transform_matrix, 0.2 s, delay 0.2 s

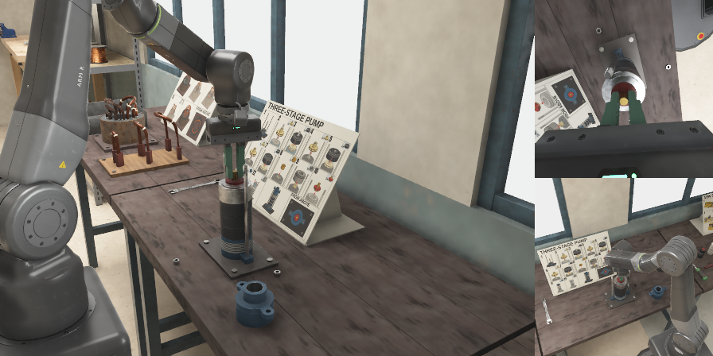R 492 154 212, 0 0 -100, -98 20 0, 13. Base. Camera 32 -769 606, 47 80 -37, 86 -51 0
matrix: -0.202 -0.979 0.002 0.492 -0.979 0.202 -0.002 0.154 0.001 -0.002 -1.000 0.212; gripper: 0.013
base: 0.000 0.000 0.000

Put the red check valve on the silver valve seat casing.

matrix: -0.202 -0.979 0.002 0.491 -0.979 0.202 -0.002 0.153 0.002 -0.002 -1.000 0.211; gripper: 0.025
